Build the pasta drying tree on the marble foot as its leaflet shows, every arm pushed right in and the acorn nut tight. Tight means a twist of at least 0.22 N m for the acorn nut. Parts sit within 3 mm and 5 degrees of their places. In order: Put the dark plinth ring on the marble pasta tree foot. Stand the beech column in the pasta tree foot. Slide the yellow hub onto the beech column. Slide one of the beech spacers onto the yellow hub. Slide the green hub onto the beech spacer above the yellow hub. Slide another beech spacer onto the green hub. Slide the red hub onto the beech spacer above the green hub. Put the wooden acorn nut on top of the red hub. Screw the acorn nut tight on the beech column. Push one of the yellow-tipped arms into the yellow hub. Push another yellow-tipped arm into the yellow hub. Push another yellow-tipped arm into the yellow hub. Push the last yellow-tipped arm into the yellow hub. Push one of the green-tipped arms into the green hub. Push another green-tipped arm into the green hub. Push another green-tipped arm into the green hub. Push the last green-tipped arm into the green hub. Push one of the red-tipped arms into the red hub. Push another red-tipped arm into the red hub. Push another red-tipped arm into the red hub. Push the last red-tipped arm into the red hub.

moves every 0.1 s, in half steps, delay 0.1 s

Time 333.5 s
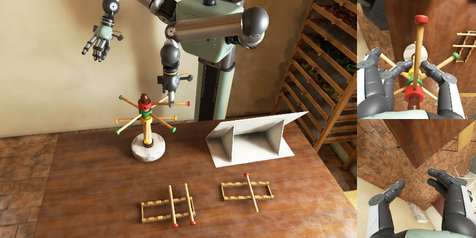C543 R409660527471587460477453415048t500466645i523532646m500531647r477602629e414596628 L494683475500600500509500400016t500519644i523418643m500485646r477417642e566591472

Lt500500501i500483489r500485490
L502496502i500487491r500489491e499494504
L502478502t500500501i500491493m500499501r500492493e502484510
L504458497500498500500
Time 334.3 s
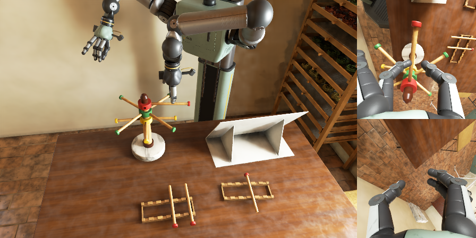C543 R408660527471587460477453415048t500466645i523532646m500531647r477602629e414596628 L497674470500600500519500402019t500519645i523398630m500482647r477397629e571585476

L546484434500466500500
L555486418498454500500
L561492406498444500500
L567498403500438500500e532516486
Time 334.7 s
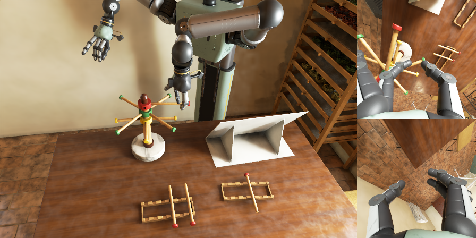C543 R409660527471587460477453415048t500466645i523532646m500531647r477602629e414595628 L508672453500600500550500413019t500519645i523398629m500482647r477397629e579586473

L574512410500436500500e536522485
L580526419500434500500e541530480
L586544428500434498500e546540477
L585554436498434498500e547542479
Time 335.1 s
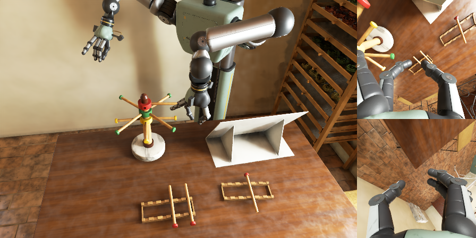C543 R409659527471587460477453415048t500466645i523532646m500531647r477602629e414595628 L524677435500600501585501447019t500519645i523398629m500482647r477397629e589592469

L585566447498436500500e549548480
L583568453498442500500
L586574459500446500500
L581574464500454500500
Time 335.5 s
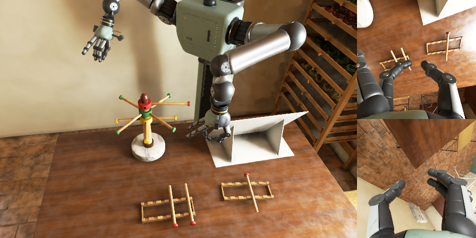C543 R409659527471587460477453415048t500466645i523532646m500531647r477602629e414596628 L542692423500600501599500490019t500519645i523398629m500482647r477397629e601603465

L581578468500470500500
L582580472498484500500
L581582476
L579584478e540562496
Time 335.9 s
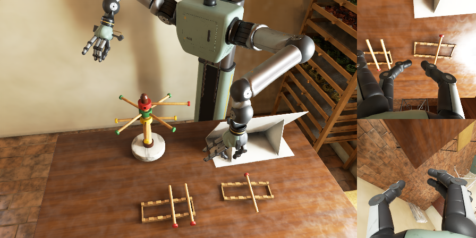C543 R409659527471587460477453415048t500466645i523532646m500531647r477602629e414596628 L560710417500600500600500506019t500519645i523398629m500482647r477397629e611614464

L577584477e534570495
L577584479e528566499
L574580481e527558503
L569574487e521548504
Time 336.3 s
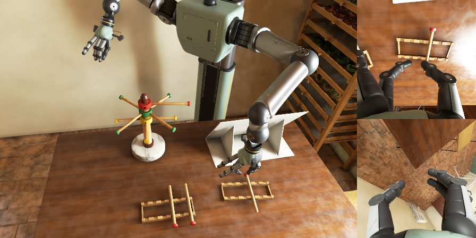C543 R409659527471587460477453415048t500466645i523532646m500531647r477602629e414596628 L576729411500600501600500505019t500519645i523398629m500482647r477397629e619628464

L555558489e511534502
L537540493e506526501
L518520498e504518501
hold
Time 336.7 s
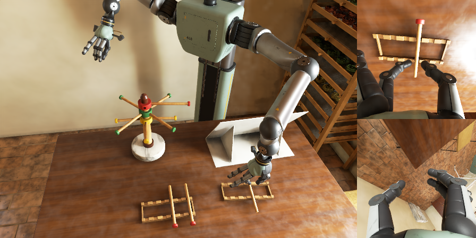C543 R409660527471587460477453415048t500466645i523532646m500531647r477602629e414596628 L585739409500600500600500505019t500519645i523398629m500482647r477397629e622634465

L498496502
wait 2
L500498502
hold
L498496502
hold
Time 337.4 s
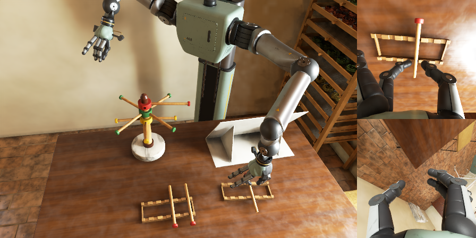C543 R409659527471587460477453415048t500466645i523532646m500531647r477602629e414596628 L585739409500600500600500505019t500519645i523398629m500482647r477397629e622634465

hold
L499498504
hold
L500498502
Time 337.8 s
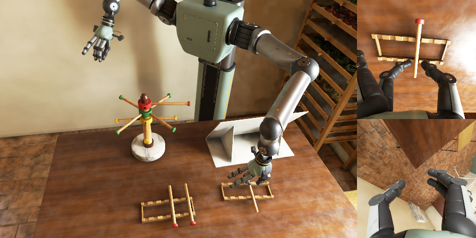C543 R409659527471587460477453415048t500466645i523532646m500531647r477602629e414596628 L584739410500600500600500505019t500519645i523398629m500482647r477397629e622634465

L500506502
L501524504
L501536504
L498536502
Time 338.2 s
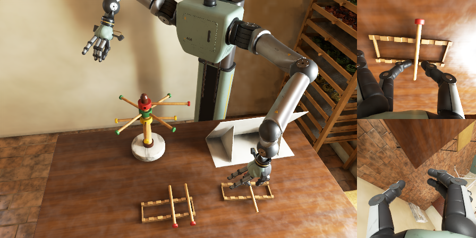C543 R409659527471587460477453415048t500466645i523532646m500531647r477602629e414596628 L585743410500600500600500505019t500519645i523398629m500482647r477397629e621636465

L499534504
L501532504
L500528502
L500526502
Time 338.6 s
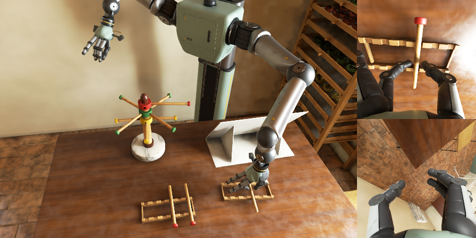C543 R409659527471587460477453415048t500466645i523532646m500531647r477602629e414596628 L585751410500600500600500505019t500519645i523398629m500482647r477397629e619639464

L500518502
L500508502
L500500502
hold
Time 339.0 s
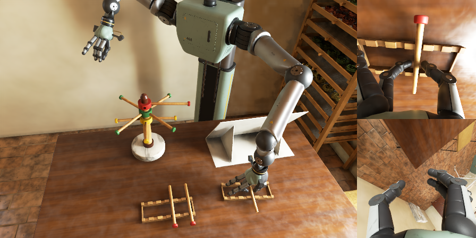C543 R409659527471587460477453415048t500466645i523532646m500531647r477602629e414596628 L585754410500600500600500505019t500519645i523398629m500482647r477397629e618641463

hold
L500496502
L500494502
hold
hold
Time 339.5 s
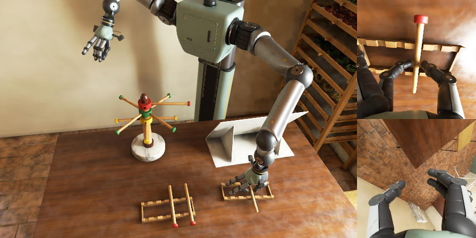C543 R409659527471587460477453415048t500466645i523532646m500531647r477602629e414596628 L585753410500600500600500505019t500519645i523398629m500482647r477397629e618640463

hold
Lt500496500m500504500
Lt500494500m500506500
hold
Lt500494500m500506500
Lt500499500m500506500
